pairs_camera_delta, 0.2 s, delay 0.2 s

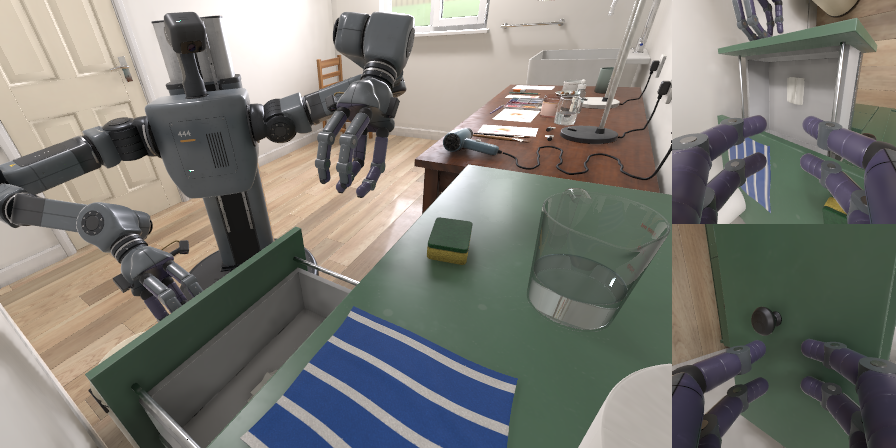R -269 184 632, 71 70 -13, 41 -55 -73, 36, tips 22 -27 176, 22 27 176, -22 27 176, -22 -27 176. L 15 -75 583, -31 95 -3, 50 19 84, 36, tips 23 28 176, 22 -28 176, -22 -28 176, -22 28 176. Camera 1160, -8 -85 -52

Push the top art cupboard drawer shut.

R: position x=+52 y=+17 z=-33 rotation rx=+0.0 ry=+0.1 rz=+0.1 index index_x=+0 index_y=+0 index_z=+0 middle middle_x=+0 middle_y=+0 middle_z=+0 ring ring_x=+0 ring_y=+0 ring_z=+0 | L: position x=+1 y=+1 z=+0 thumb thumb_x=+0 thumb_y=+0 thumb_z=+0 index index_x=+0 index_y=-1 index_z=+0 middle middle_x=+0 middle_y=+0 middle_z=+0 ring ring_x=+0 ring_y=+0 ring_z=+0
